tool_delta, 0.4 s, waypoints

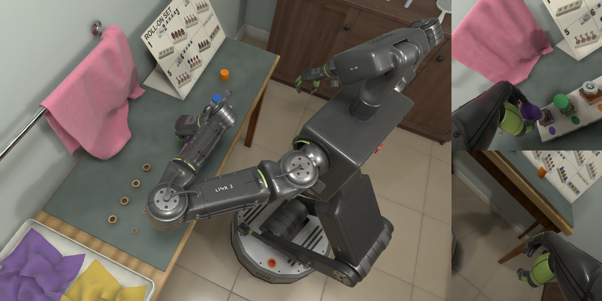R 435 1119 962, 0 100 0, -97 0 25, 33, tips 15 23 124, 23 71 125, 6 71 125, -10 41 66, -21 39 60. L -63 898 558, -2 100 0, 94 2 -35, 18, tips 15 -23 124, 15 -67 125, 7 -45 62, -10 -43 56, -22 -42 51. Base. Camera 1836, 5 87 49, 100 -6 0

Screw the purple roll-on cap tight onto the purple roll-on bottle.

R500500500500500500501t500500500i500500500m500500501r500500500l500499500 L502499501501499469485t501485497i502515496m500500500r500500500l501501500 B500500500
